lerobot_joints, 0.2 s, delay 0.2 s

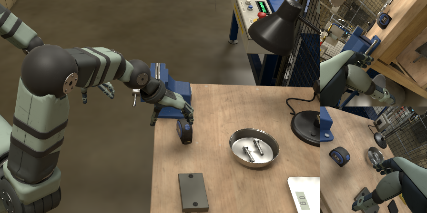R joints 170 9 20 119 37 -19 19, 479 -216 1051, 0 0 -100, 89 -46 0, 81, tips 13 -10 103, 17 88 105, 3 89 106, -11 90 102. L joints 147 30 7 126 -17 9 -61, 482 135 920, 19 -19 -96, -70 66 -27, 81, tips 13 10 103, 18 -89 104, 3 -89 105, -11 -90 102. Torso joints 655. Camera -84 -747 1730, 54 55 -63, 72 -69 2
{"right_j1.pos": 170.1, "right_j2.pos": 8.5, "right_j3.pos": 19.5, "right_j4.pos": 118.7, "right_j5.pos": 37.1, "right_j6.pos": -18.7, "right_j7.pos": 18.8, "right_grip.pos": 100, "right_thumb_x.pos": 12.6, "right_thumb_y.pos": -10.2, "right_thumb_z.pos": 103.1, "right_index_x.pos": 17.5, "right_index_y.pos": 87.6, "right_index_z.pos": 104.8, "right_middle_x.pos": 3.5, "right_middle_y.pos": 89.3, "right_middle_z.pos": 105.6, "right_ring_x.pos": -11.0, "right_ring_y.pos": 90.1, "right_ring_z.pos": 102.4, "left_j1.pos": 146.7, "left_j2.pos": 29.5, "left_j3.pos": 6.5, "left_j4.pos": 125.9, "left_j5.pos": -17.0, "left_j6.pos": 8.5, "left_j7.pos": -60.6, "left_grip.pos": 100, "left_thumb_x.pos": 12.6, "left_thumb_y.pos": 10.3, "left_thumb_z.pos": 103.3, "left_index_x.pos": 17.7, "left_index_y.pos": -89.0, "left_index_z.pos": 104.3, "left_middle_x.pos": 3.4, "left_middle_y.pos": -89.5, "left_middle_z.pos": 105.3, "left_ring_x.pos": -10.6, "left_ring_y.pos": -90.1, "left_ring_z.pos": 102.1, "t1.pos": 654.8}

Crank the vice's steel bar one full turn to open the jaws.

{"right_j1.pos": 169.8, "right_j2.pos": 13.5, "right_j3.pos": 24.0, "right_j4.pos": 120.2, "right_j5.pos": 44.2, "right_j6.pos": -17.9, "right_j7.pos": 16.9, "right_grip.pos": 100, "right_thumb_x.pos": 12.6, "right_thumb_y.pos": -10.8, "right_thumb_z.pos": 103.8, "right_index_x.pos": 17.4, "right_index_y.pos": 88.7, "right_index_z.pos": 104.7, "right_middle_x.pos": 3.5, "right_middle_y.pos": 89.4, "right_middle_z.pos": 105.5, "right_ring_x.pos": -10.9, "right_ring_y.pos": 90.2, "right_ring_z.pos": 102.4, "left_j1.pos": 144.9, "left_j2.pos": 29.7, "left_j3.pos": 7.0, "left_j4.pos": 125.1, "left_j5.pos": -18.2, "left_j6.pos": 8.2, "left_j7.pos": -62.4, "left_grip.pos": 100, "left_thumb_x.pos": 12.6, "left_thumb_y.pos": 10.3, "left_thumb_z.pos": 103.3, "left_index_x.pos": 17.8, "left_index_y.pos": -89.0, "left_index_z.pos": 104.3, "left_middle_x.pos": 3.4, "left_middle_y.pos": -89.5, "left_middle_z.pos": 105.3, "left_ring_x.pos": -10.6, "left_ring_y.pos": -90.1, "left_ring_z.pos": 102.1, "t1.pos": 655.3}
